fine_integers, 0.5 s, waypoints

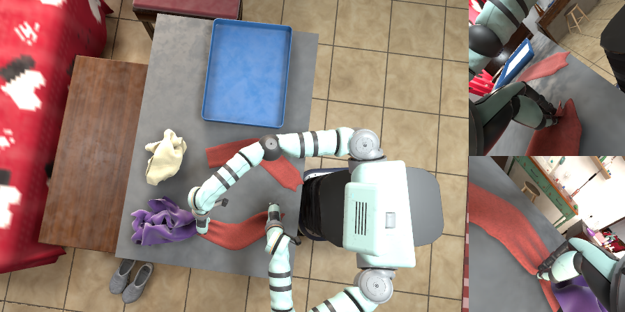R 696 29 814, 0 0 -100, 21 98 0, 0, tips 11 30 106, 16 39 104, 3 41 105. L 437 -8 814, 1 0 -100, 0 100 0, 0, tips 12 -27 105, 19 -38 104, 4 -41 106. Base. Camera 578 -80 2034, 0 -12 -99, -100 4 0
69563,2922,81360,-3278,-31242,14,0,1101,3022,10562,1586,3917,10427,304,4063,10539,43667,-775,81377,-75,31348,11,0,1155,-2718,10514,1897,-3818,10420,386,-4063,10555,0,0,0

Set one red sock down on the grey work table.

69010,2470,83929,-3148,-31213,-76,0,1508,5567,9514,1579,2586,9719,403,3258,10137,43144,-1065,83843,-75,31457,7,0,1482,-5083,9609,1594,-2597,9779,399,-3364,10155,4,6,1
